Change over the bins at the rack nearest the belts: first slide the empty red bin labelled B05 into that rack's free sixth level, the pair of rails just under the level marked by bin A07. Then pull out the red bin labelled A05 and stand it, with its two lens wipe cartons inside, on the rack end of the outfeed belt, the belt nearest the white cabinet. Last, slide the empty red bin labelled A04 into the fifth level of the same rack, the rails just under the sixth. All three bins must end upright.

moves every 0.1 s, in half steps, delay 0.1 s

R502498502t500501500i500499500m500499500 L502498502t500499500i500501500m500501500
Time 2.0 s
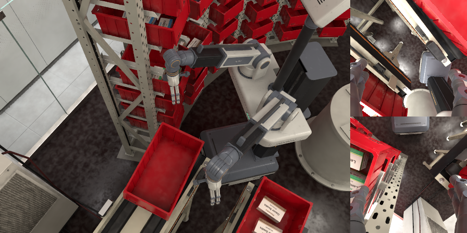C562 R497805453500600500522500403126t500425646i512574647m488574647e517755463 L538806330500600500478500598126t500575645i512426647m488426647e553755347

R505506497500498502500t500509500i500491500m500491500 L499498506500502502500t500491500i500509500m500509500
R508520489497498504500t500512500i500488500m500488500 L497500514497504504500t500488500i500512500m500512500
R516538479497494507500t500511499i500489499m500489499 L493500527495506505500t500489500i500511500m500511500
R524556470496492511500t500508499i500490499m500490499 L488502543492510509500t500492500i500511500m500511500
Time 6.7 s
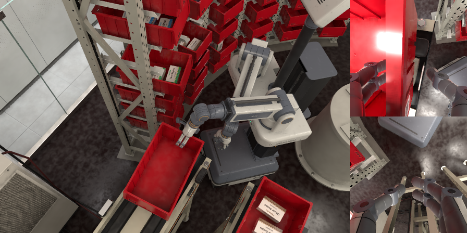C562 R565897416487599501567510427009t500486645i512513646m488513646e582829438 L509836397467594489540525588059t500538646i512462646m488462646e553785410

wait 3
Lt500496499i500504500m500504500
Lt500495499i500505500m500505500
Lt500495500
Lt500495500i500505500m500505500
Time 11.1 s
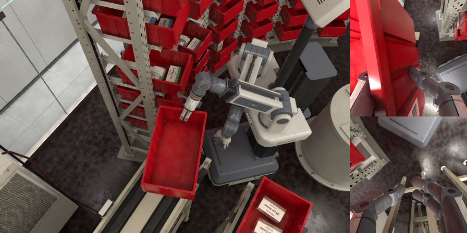C562 R565897416487599501567510427009t500486645i512513646m488513646e582829438 L512810420469592476537534586000t500509645i512490647m488496645e553765433

L510482543
L509486530492500500500
L505490515
hold
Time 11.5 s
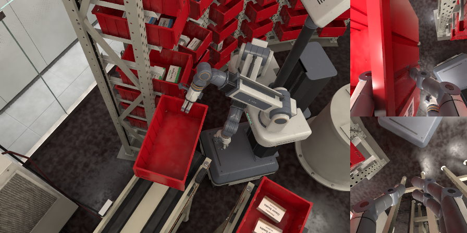C562 R565897416487599501567510427009t500486645i512513646m488513646e582829438 L513808426470592476538535586000t500509645i512491646m488495645e554763439

L502494500491500504500
L502494502489500504500
L502494502487500504500
hold
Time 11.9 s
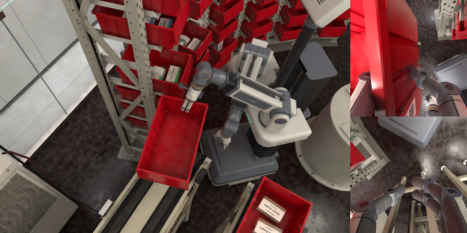C562 R565897416487599501567510427009t500486645i512513646m488513646e582829438 L513807426470592474538537585000t500509645i512491646m488495645e554763439

hold
L506494511491500504500
L510492522489500506500
L516488535489502506500
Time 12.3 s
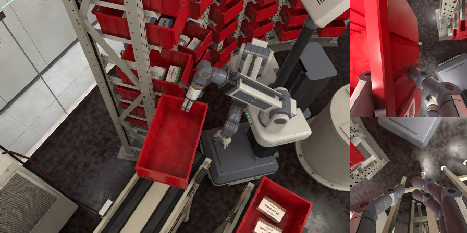C562 R565897416487599501567510427009t500486645i512513646m488513646e582829438 L514807429469591473537538585000t500510645i512491646m488495645e555763442

L520484544489502506500
L527482560491504506500
L532480571490504508500
L534478580490504508500
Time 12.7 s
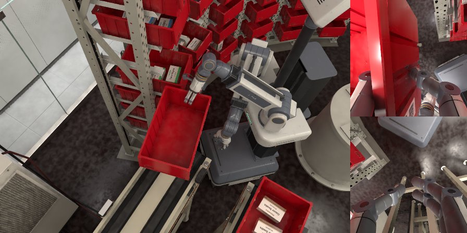C562 R565897416487599501567510427009t500486645i512513646m488513646e582829438 L519805441465589472538541583000t500510645i512491646m488495645e561762451

L536474582489504506500t500476487m500509496
L535476584491504504500
L535480584491504504500
L537484584491506504500
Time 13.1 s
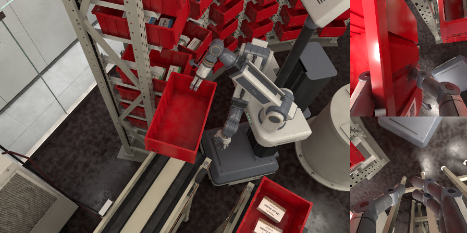C562 R565897416487599501567510427009t500486645i512513646m488513646e582829438 L526801458462588471539543581000t500510645i512491646m488495645e567760465

L535484584
L535486586493504503500
L535486586493506503500
L535488586493506503500
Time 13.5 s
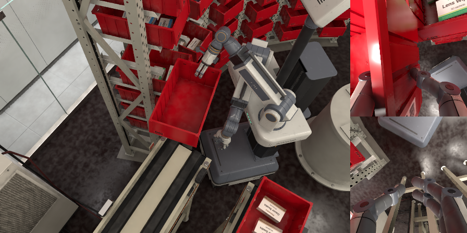C562 R565897416487599501567510427009t500486645i512513646m488513646e582829438 L533798477461588472542544579000t500510645i512491646m488496645e573758480

L535490586493506503500
L537494584493508503500
L541494583493508503500
L544492581493508505500
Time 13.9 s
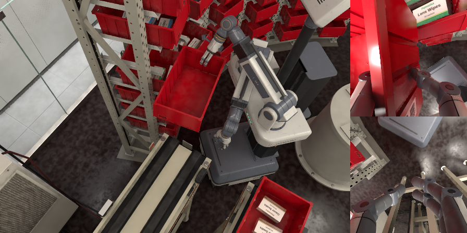C562 R565897416487599501567510427009t500486645i512513646m488513646e582829438 L541797495459588475546544577000t500510645i512491646m488496645e579756494

L544490581495508507500t500475486i500519490m500508496
L546488580495510507500
L548486578495512507500
L550482572495514507500
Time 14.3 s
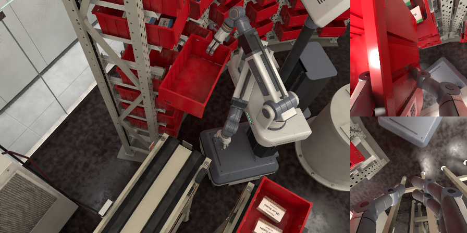C562 R565897416487599501567510427009t500486645i512513646m488513646e582829438 L550796513455587478550545574000t500510645i512491646m488496645e588755507

L549480564495514507500
L543478551495514505500m500507497
L535480539493514505500
L525484527493510505500
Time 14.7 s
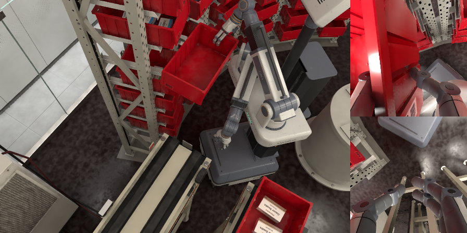C562 R565897416487599501567510427009t500486645i512513646m488513646e582829438 L559792525452586484557545569000t500510645i512491646m488496645e596752514

L517486517493506505500
L508490510
L504494503493502505500
hold
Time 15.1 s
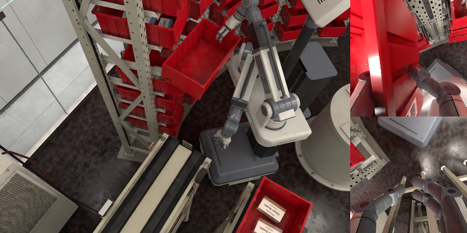C562 R565897416487599501567510427009t500486645i512513646m488513646e582829438 L561791527451586485559545567000t500510645i512491646m488496645e598751516

L502496498495500505500
hold
hold
L500494500493500507500
hold
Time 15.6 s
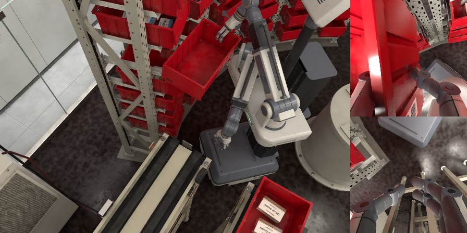C562 R565897416487599501567510427009t500486645i512513646m488513646e582829438 L561791527451586486559545567000t500510645i512491646m488496645e598751516

L504494503493502505500
L506492503493504505500
L511488506493508505500m500506497
L515486507491512502500
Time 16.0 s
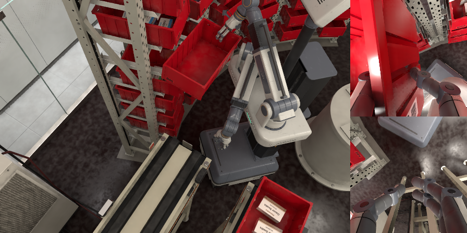C562 R565897416487599501567510427009t500486645i512513646m488513646e582829438 L562791528450586487560545566000t500510645i512491646m488496645e599750516

L519482510491518502500
L520478512491522502500
L521476508492524500500
L520478504490524500500
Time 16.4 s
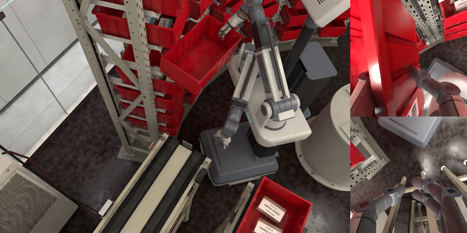C562 R565897416487599501567510427009t500486645i512513646m488513646e582829438 L565787530451587492570544556000t500510645i512490646m488496645e602747514

L516480499489526502500
L513480496491526502500
L512482492493524503500
L513486486493524505500
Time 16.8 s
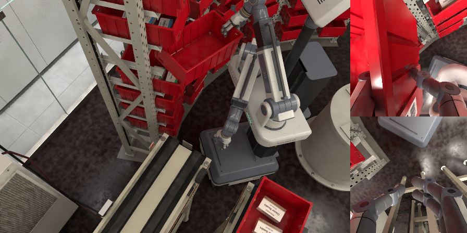C562 R565897416487599501567510427009t500486645i512513646m488513646e582829438 L569784530453588500581543541000t500510645i512491646m488495645e604744510

L514488480493526507500
L513488476495526507500
L509488473495524505500t500475485i500520489m500505498
L509490471497524506500
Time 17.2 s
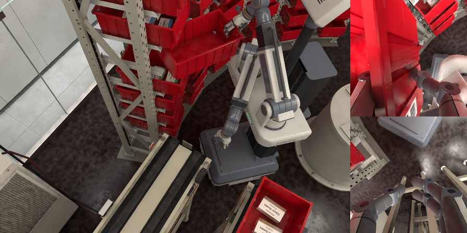C562 R565897416487599501567510427009t500486645i512513646m488513646e582829438 L571782526454589508587543524000t500510645i512491646m488495645e605743502

L507492473497522507500
L505494474497518507500
L502494480497514507500
L501494486497510507500
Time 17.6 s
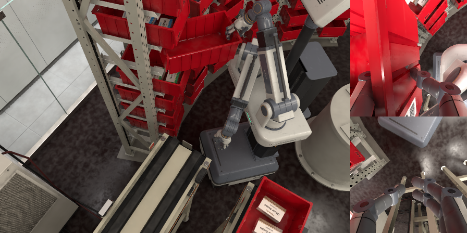C562 R565897416487599501567510427009t500486645i512513646m488513646e582829438 L572782521457589514590542511000t500510645i512491646m488495646e605743494

L501494492499506508500
L503494496
hold
hold
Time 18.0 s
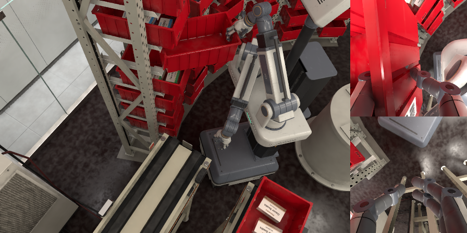C562 R565897416487599501567510427009t500486645i512513646m488513646e582829438 L573781519458589516591541507000t500510645i512491646m488495645e605743492

hold
L499496494498504510500
L498498487498508510500
L496498479499510508500
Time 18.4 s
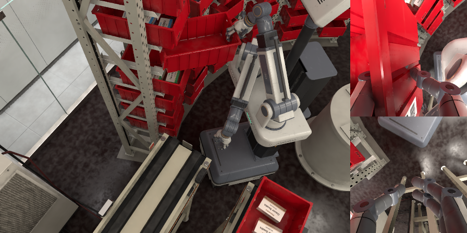C562 R565897416487599501567510427009t500486645i512513646m488513646e582829438 L572782518458589517591542505000t500510645i512491646m488495645e605744491

L493496472499514508500
L487494461499520508500
L478496453497522507500
L469496449497522506500
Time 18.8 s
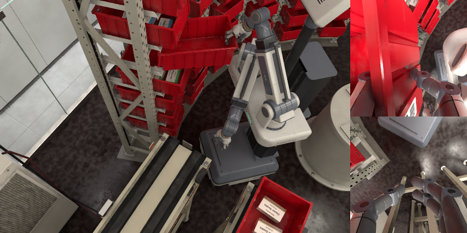C562 R565897416487599501567510427009t500486645i512513646m488513646e582829438 L569782510461590522591541492000t500510645i512491646m488495645e601745481

L461494448497522506500
L452494450497522507500
L445496455499522508500
L440498460502520511500
